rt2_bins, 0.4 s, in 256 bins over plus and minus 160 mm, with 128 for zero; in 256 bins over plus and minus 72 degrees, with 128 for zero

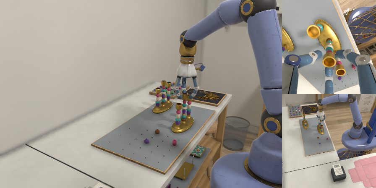R 443 -223 984, 0 -1 -100, -49 87 -1, 35, tips 0 -25 146, 23 13 147, -22 12 146. Base. Camera 92 715 1330, 50 -80 -33, -85 -53 0

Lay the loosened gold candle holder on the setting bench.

0 128 128 126 128 128 99 191 128 127 129 128 128 128 127 129 129 128 128 128
